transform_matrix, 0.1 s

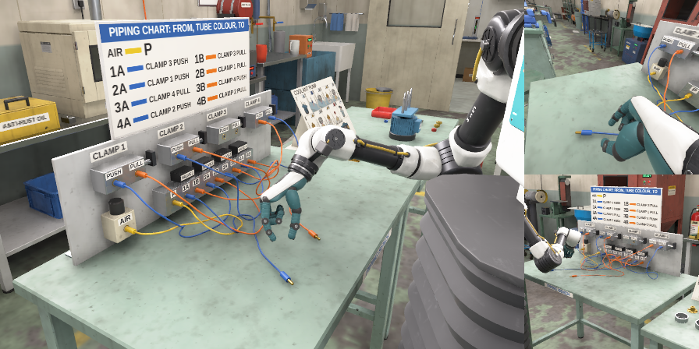R 394 -223 74, -14 45 -88, 96 29 -1, 14, tips 15 26 124, 15 67 125, 7 44 74, -10 40 66, -21 39 60. Base. Camera 353 537 528, 10 -92 -38, -99 -11 1
matrix: -0.252 0.957 -0.144 0.394 0.842 0.290 0.454 -0.223 0.476 -0.007 -0.879 0.074; gripper: 0.014; thumb: 0.015 0.026 0.124; index: 0.015 0.067 0.125; middle: 0.007 0.044 0.074; ring: -0.010 0.040 0.066; little: -0.021 0.039 0.060
base: 0.000 0.000 0.000

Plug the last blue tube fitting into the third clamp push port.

matrix: -0.388 0.896 -0.217 0.387 0.789 0.444 0.424 -0.200 0.476 -0.006 -0.879 0.064; index: 0.015 0.068 0.125; middle: 0.006 0.044 0.074; ring: -0.010 0.041 0.066; little: -0.021 0.039 0.059
